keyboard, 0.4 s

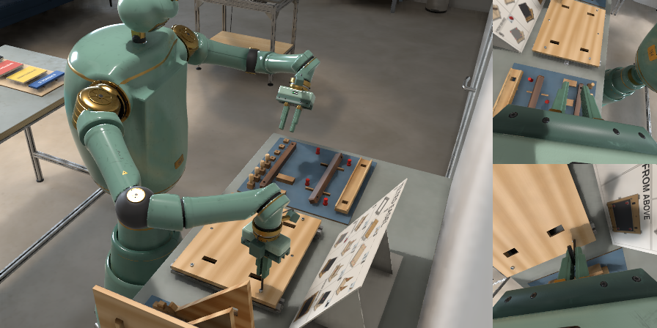R 63 930 894, -3 100 -4, 79 0 -61, 4. L 148 817 1404, -27 77 -58, -91 0 42, 24. Base. Camera 1037, 1 56 83, 100 -2 0

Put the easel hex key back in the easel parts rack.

R> d1 r2 e1 x4
